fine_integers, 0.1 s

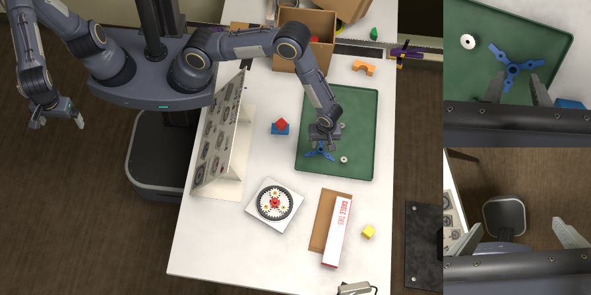R 408 -176 439, 0 0 -100, 0 -100 0, 110. L 209 641 75, 0 0 -100, 15 -99 0, 40. Base. Camera 1100 454 1792, -44 -9 -90, -13 99 -4
40843,-17581,43880,31412,3,-31,11000,20947,64146,7480,-31322,-2302,-76,3977,0,0,0

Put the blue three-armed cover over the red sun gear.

40878,-17581,43865,31417,1,-15,11000,20200,64719,5790,-31335,-2291,-60,3977,-3,6,1
